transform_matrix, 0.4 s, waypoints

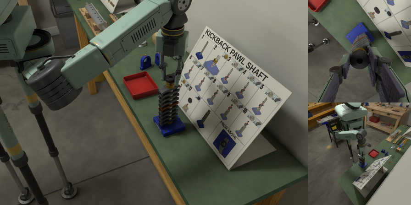R 660 -129 224, 0 0 -100, 93 -36 0, 32. Base. Camera 545 -843 761, 7 74 -67, 100 -9 0
matrix: 0.359 0.933 0.000 0.660 0.933 -0.359 -0.001 -0.129 -0.001 0.000 -1.000 0.224; gripper: 0.032
base: 0.000 0.000 0.000

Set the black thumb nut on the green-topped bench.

matrix: -0.517 0.856 0.000 0.660 0.856 0.517 0.000 -0.130 0.000 0.000 -1.000 0.224; gripper: 0.027
